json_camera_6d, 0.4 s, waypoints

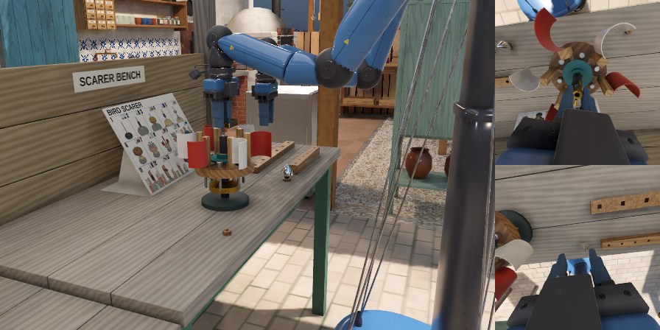R 62 -145 1455, 2 96 28, 34 -27 90, 44. L -69 -117 1246, 2 96 28, -65 22 -73, 18. Base. Camera 464, -2 -96 -27
{"right": {"position": [0.062, -0.145, 1.455], "rotation": [-0.940, -0.078, 0.332, 0.341, -0.265, 0.902], "gripper": 0.044}, "left": {"position": [-0.069, -0.117, 1.246], "rotation": [0.760, 0.167, -0.629, -0.650, 0.222, -0.727], "gripper": 0.018}, "base": [0.000, 0.000, 0.000]}

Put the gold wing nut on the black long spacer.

{"right": {"position": [0.062, -0.145, 1.455], "rotation": [-0.940, -0.078, 0.332, 0.341, -0.266, 0.902], "gripper": 0.044}, "left": {"position": [-0.068, -0.114, 1.247], "rotation": [0.760, 0.166, -0.629, -0.650, 0.220, -0.727], "gripper": 0.008}, "base": [0.000, 0.000, 0.000]}
